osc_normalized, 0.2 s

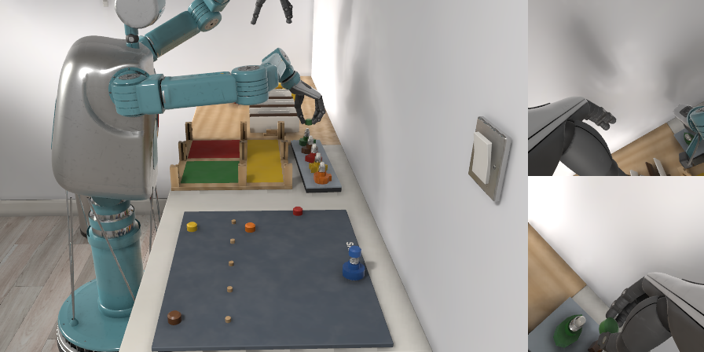R 652 -53 115, 3 -1 -100, 99 -15 3, 18, tips 15 29 124, 21 62 125, 4 62 124. L 561 81 413, 0 0 -100, -100 0 0, 96, tips 15 12 123, 21 -106 124, 4 -106 125. Base. Camera 103 -1614 652, 23 88 -41, 97 -25 0

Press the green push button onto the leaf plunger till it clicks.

[0.026, 0.096, -0.016, 0.008, -0.011, 0.012, 0.92, 0.000, 0.000, 0.000, 0.000, 0.000, 0.000, 0.000, 0.000, 0.000, 0.000, 0.000, 0.000, 0.000, 0.000, 0.000, -1.00, 0.000, 0.000, 0.000, 0.000, 0.000, 0.000, 0.000, 0.000, 0.000, 0.000, 0.000, 0.000]
